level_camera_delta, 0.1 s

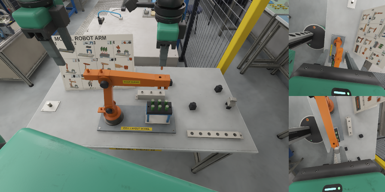R 57 261 347, 0 100 1, 9 -1 100, 18. L -219 222 322, 0 100 0, 4 0 100, 58. Base. Head 17 52. Camera 624, 0 79 61, 100 0 0

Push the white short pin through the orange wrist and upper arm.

R498503489499494501482 L500500501 E499500
